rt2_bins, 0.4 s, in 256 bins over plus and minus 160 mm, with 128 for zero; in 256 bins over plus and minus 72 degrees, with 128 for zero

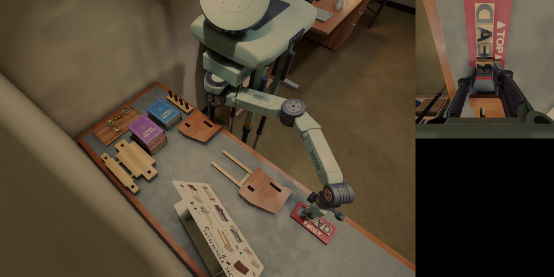R 364 640 65, 0 0 -100, 100 0 0, 33. Base. Camera 805 473 1004, -38 -37 -85, -67 74 -2

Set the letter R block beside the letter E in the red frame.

0 127 128 118 128 128 128 208 128 128 128
